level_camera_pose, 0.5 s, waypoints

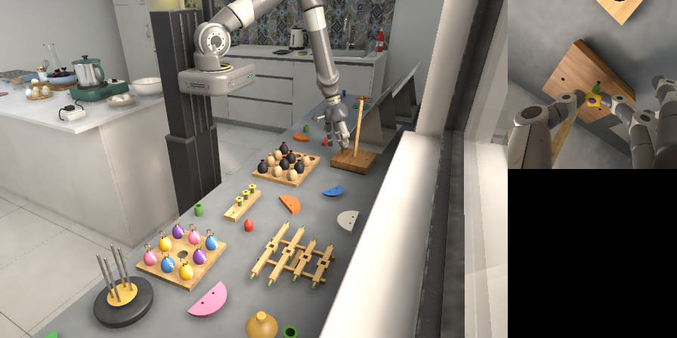R 360 567 1246, 26 94 -24, -5 26 96, 15, tips 0 -22 175, 30 95 176, 0 17 177, -30 94 176. Base. Camera 1451, -2 48 88, 100 3 0
R590642561526594476495526596015t500500500i500500500m500500500r500500500 B500500500

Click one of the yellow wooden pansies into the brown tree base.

R590643562526594476495526596001t500513495m500481492
